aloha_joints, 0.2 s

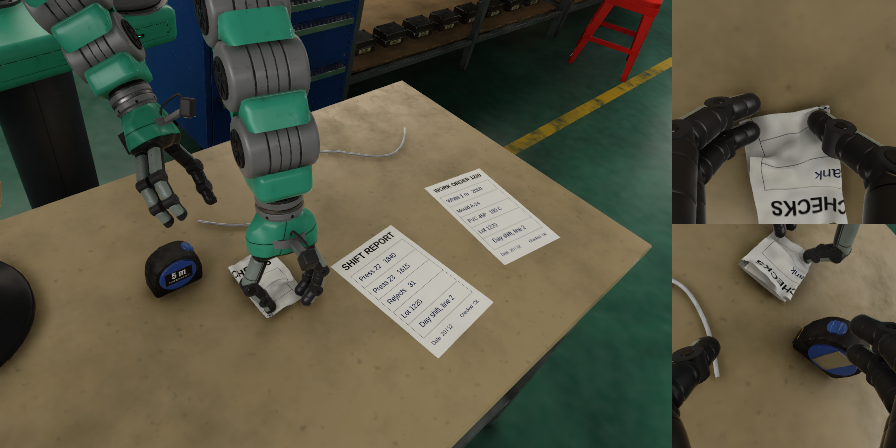R joints -26 9 19 36 30 -19 13, 637 -55 76, 76 -2 -65, 36 -82 45, 93, tips 0 -56 146, 12 54 146, -12 54 147. L joints -5 23 -10 9 3 21 92, 821 -37 19, 22 -3 -97, -35 -93 -5, 34, tips 0 26 146, 12 -25 147, -12 -25 147. Camera 1099 -372 602, -39 60 -70, 74 66 14
[-0.091, 0.408, -0.172, 0.149, 0.061, 0.361, 1.612, 0.27, 0.000, 0.026, 0.146, 0.012, -0.025, 0.147, -0.012, -0.025, 0.147, -0.449, 0.165, 0.339, 0.623, 0.527, -0.339, 0.228, 0.74, 0.000, -0.056, 0.146, 0.012, 0.054, 0.146, -0.012, 0.054, 0.147]

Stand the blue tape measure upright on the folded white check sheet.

[-0.090, 0.411, -0.173, 0.151, 0.060, 0.357, 1.613, 0.29, 0.000, 0.028, 0.146, 0.012, -0.025, 0.147, -0.012, -0.026, 0.148, -0.447, 0.164, 0.378, 0.624, 0.534, -0.355, 0.253, 0.74, 0.000, -0.055, 0.145, 0.012, 0.054, 0.146, -0.012, 0.054, 0.146]
